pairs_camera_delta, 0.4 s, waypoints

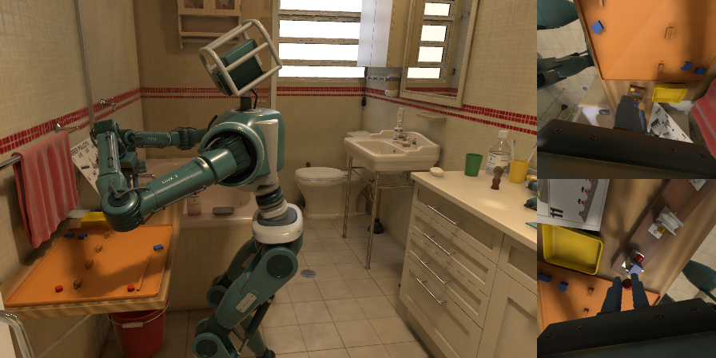R -511 53 1400, 5 97 22, 75 -18 63, 17. L -456 21 1200, 4 75 66, -99 -5 11, 0. Base. Camera 590, 2 -95 -30

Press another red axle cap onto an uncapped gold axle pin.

R: position x=+15 y=-28 z=+66 rotation rx=-11.7 ry=+22.4 rz=-0.1 grip=-9 | L: position x=-14 y=+5 z=+142 rotation rx=+0.1 ry=-0.1 rz=+0.2 | base forward=+0 left=+0 turn_left=+0.0
